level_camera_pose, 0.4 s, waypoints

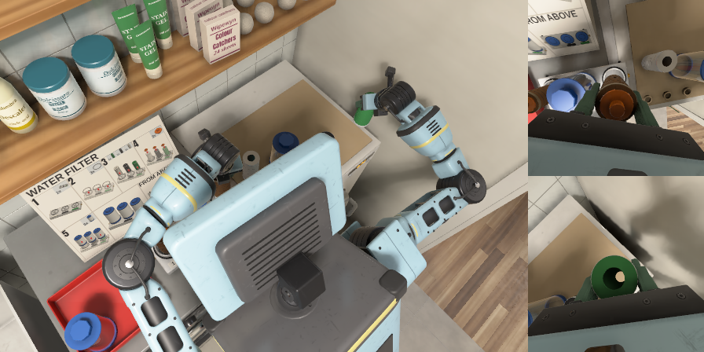R 401 951 769, -8 83 56, 99 0 15, 54. L -75 936 476, -7 98 21, 95 0 30, 55. Base. Camera 1164, 5 89 45, 100 -6 0
R600738442492583556599500515054 L481734369493598521595500530055 B500500500

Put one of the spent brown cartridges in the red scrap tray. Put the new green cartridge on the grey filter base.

R588728435487583555597500523044 L474720364492598520594500534045
